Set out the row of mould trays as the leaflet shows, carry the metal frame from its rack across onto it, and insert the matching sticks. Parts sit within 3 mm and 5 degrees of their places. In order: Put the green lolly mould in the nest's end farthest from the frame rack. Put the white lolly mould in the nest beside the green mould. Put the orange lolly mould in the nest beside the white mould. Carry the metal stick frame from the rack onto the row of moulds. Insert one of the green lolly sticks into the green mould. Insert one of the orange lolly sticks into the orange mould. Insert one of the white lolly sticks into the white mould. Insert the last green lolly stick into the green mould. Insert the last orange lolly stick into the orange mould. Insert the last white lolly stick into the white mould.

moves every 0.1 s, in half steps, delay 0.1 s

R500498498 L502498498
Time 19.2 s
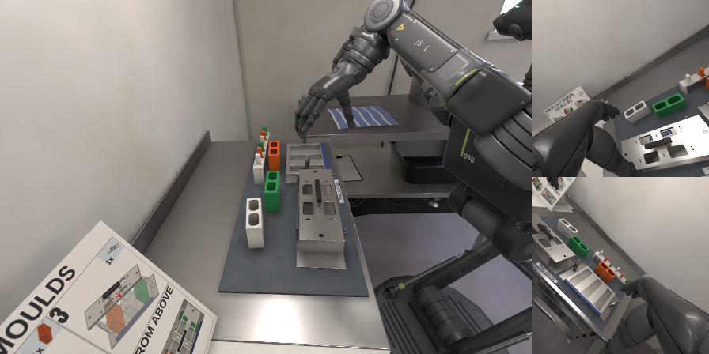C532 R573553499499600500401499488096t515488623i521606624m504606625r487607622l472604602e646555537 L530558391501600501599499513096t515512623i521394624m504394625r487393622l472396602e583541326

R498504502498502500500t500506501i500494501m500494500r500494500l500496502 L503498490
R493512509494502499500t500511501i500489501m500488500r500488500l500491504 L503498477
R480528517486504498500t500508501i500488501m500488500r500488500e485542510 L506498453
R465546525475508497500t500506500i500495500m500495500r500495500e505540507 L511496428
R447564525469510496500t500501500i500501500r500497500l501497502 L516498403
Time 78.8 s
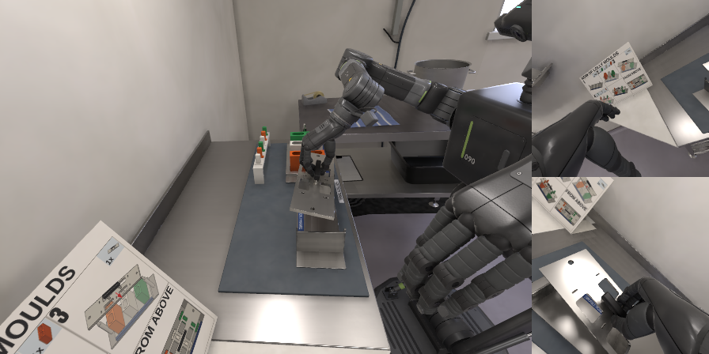C532 R528594406499600499400499495006t517536624i521559625m504556625r488553621l472557610e570546486 L548558294501600501599499513096t515512623i521394624m504394625r487393622l472396602e626560272

R506498626498498500500e560522609
R506498626e568526606
R508498626498498500500e571536598
R506498626e576538591
R506496624t498518492i499490496e579542585
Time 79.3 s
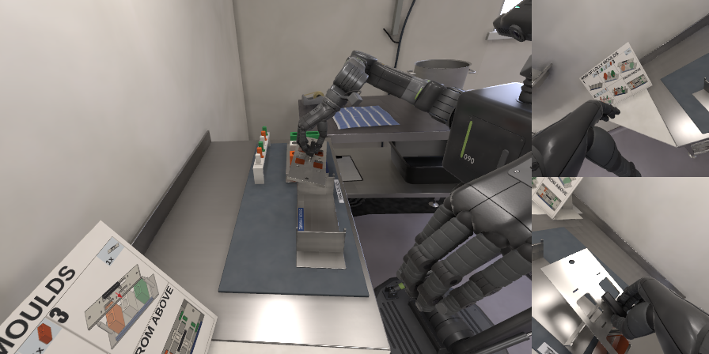C532 R528593435499600498400499493006t517536624i521559625m504555625r488553621l472556610e584552512 L548558294501600501599499513096t515512623i521394624m504394625r487393622l472396602e626560272

R504496625500498502500e580542573
R505494622498498502500e583540564
R506496612e577534553
R506496600t499516494i500489497l500499500
R504498582500498500500
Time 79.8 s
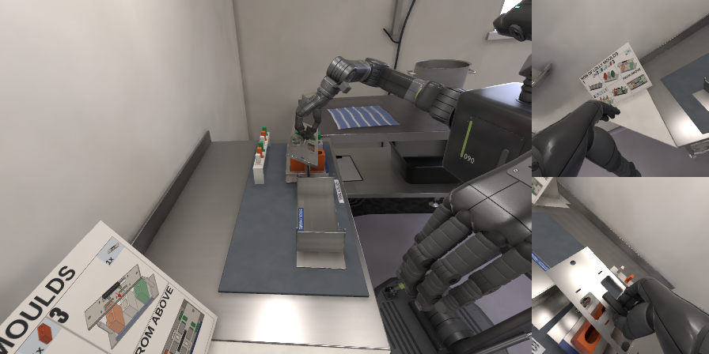C532 R529594464498600496400498492001t514539622i520559624m505552624r488554621l472556610e603562529 L548558295501600501599499513096t515512623i521394624m504394625r487393622l472396602e626560272

R503498572
R503496556t501516494i500488496m500497499r500496498l500499500
R503494544500500502500
R503494528
hold
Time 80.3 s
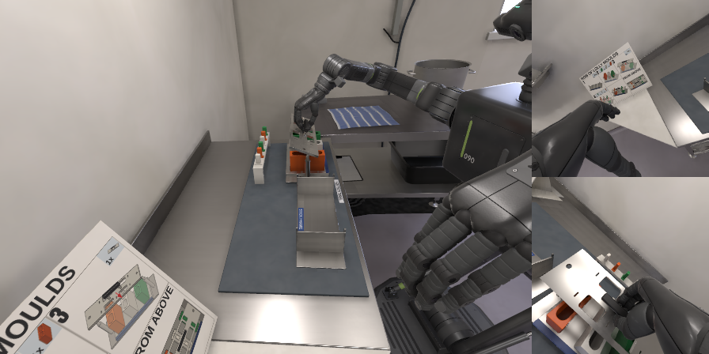C532 R529594481498600496400498491001t514539623i521558625m504552624r488554621l472554610e613567534 L548558295501600501599499513096t515512623i521394624m504394625r487393622l472396602e626560272

hold
hold
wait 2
R501494496
R503494496
hold
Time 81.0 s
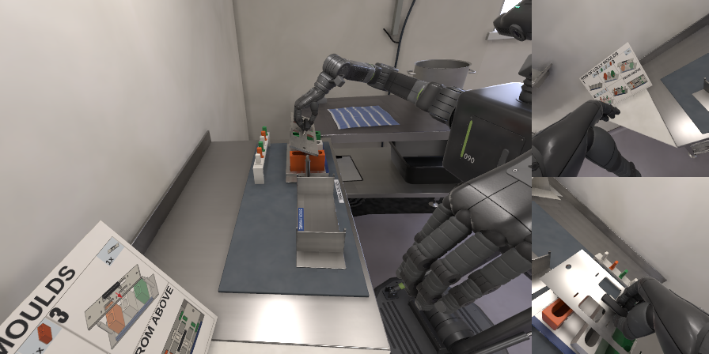C532 R529595482498600496400498491001t514538623i521557625m504552624r488554621l472554610e614568535 L548558295501600501599499513096t515512623i521394624m504394625r487393622l472396602e626560272

hold
hold
R500496498499500494500
R500496498498500484500t502517494m500498500r500497499
R498498498497500474500
R498500498496500468500
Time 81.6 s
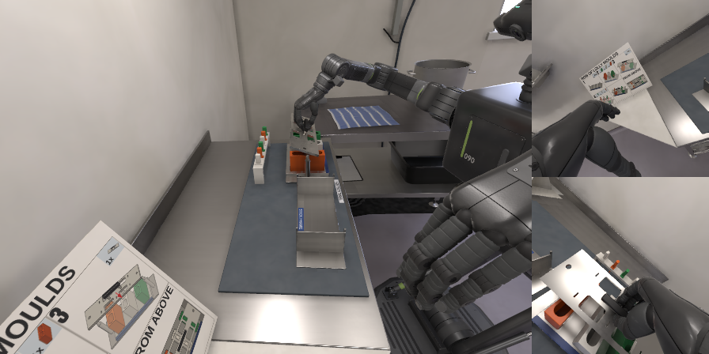C532 R530595482502600496400502491001t514538623i521557625m504552624r488554621l472554610e612567534 L548558295501600501599499513096t515512623i521394624m504394625r487393622l472396602e626560272

R498502496496498464500
R498502496496498464500
R498500498496498468500e461480477
R500498500497500476500
R500494500500500486500
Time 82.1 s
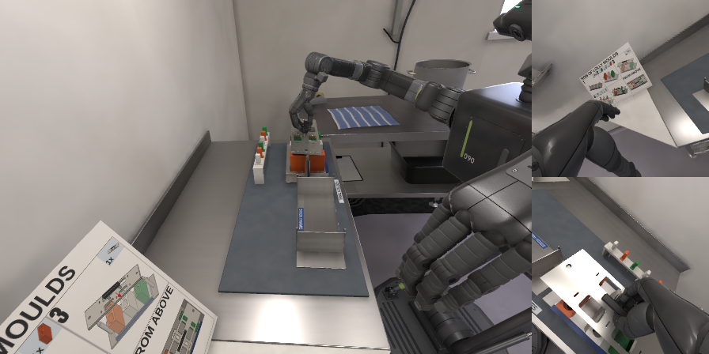C532 R530597481530595492405529490001t514539623i521558625m504552625r487554621l472554610e603563529 L547558295501600501599499513096t515512623i521394624m504394625r487393622l472396602e626560272

hold
R502494500t503517494i499487495r501496498
hold
hold
hold
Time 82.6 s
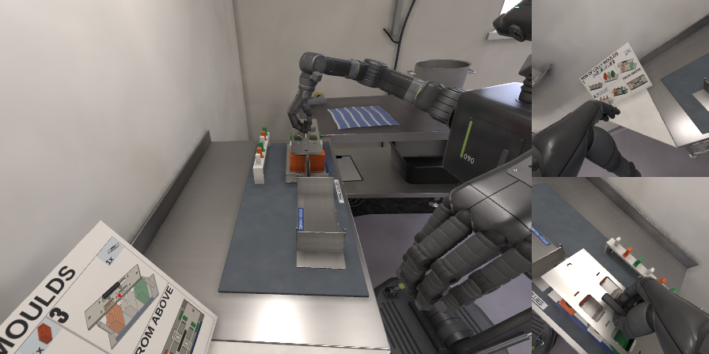C532 R530597481536593492407535490001t515539623i521558625m504552625r488554621l472554610e601562528 L548558295501600501599499513096t515512623i521394624m504394625r487393622l472396602e626560272

R504496500500500500500
R504496500500498498500
hold
R502498500502498498500
R502502500
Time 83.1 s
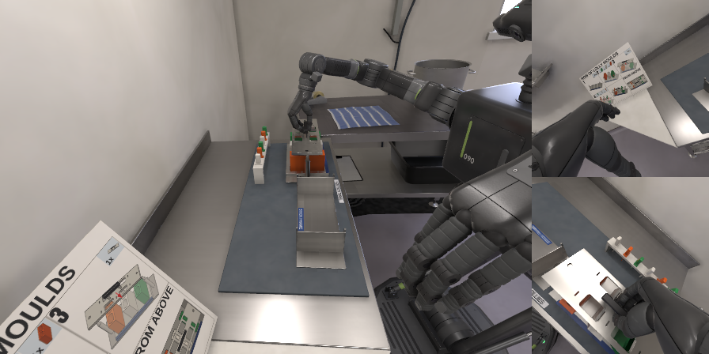C532 R530597481537593493407536489001t515539623i521558625m504552625r488554621l472554610e600562528 L548558295501600501599499513096t515512623i521394624m504394625r487393622l472396602e626560272

R502506500
R502506500
R504506500
R504506500i499485494m500497498r500497499l500498500
R504506500
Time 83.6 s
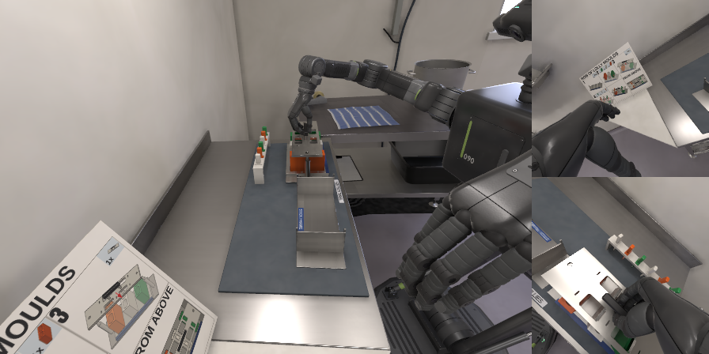C532 R530599482537593494408537489000t515540623i521557625m504551625r488554621l472554610e600562528 L548558295501600501599499513096t515512623i521394624m504394625r487393622l472396602e626560272

R502508500
R502508500
R502508500
R502506500
R502504500i500487495m500498500l501498499
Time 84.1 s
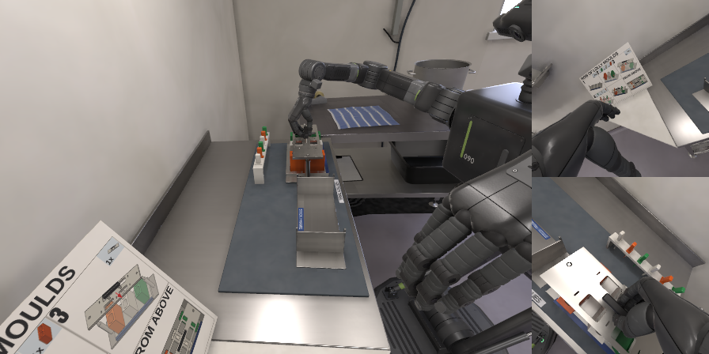C532 R530603482537592494408537489000t515539623i520556624m504551624r488554621l472553610e601563528 L547558295501600501599499513096t515512623i521394624m504394625r487393622l472396602e626560272

R502502500
R502500500
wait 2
R504498500t501513495i500490496m500499499r500498499
Rt500504499i500496499m500499500r500499500l501500500
Rt500499500i500501500m500501500r500501500l500501500
Rt500499500m500502500r500502500l500502500
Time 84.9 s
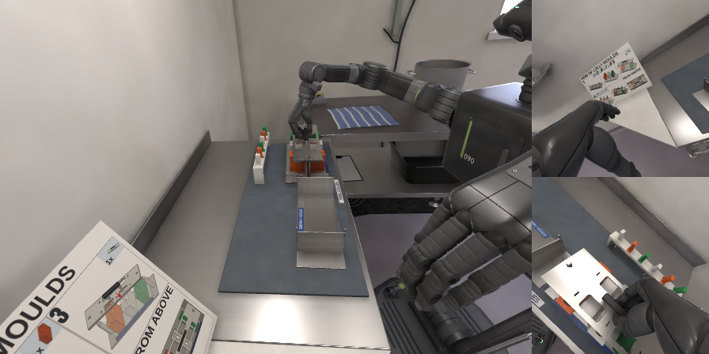C532 R530604481537593494408536489000t515538624i521557625m504550625r488553621l472552609e601564528 L548558295501600501599499513096t515512623i521394624m504394625r487393622l472396602e626560272

Rt500498500i500502500m500503500r500503500l500502500
R502498500t500498500i500502500m500503500r500503500l500502500
Rt500494500i500506500m500507500r500507500l500506500
Rt500489500i500512500m500512500r500509500l500514500
Rt500488500i500514500m500512500r500510501l500514500
Ri500515501m500512501r500510501l500508500
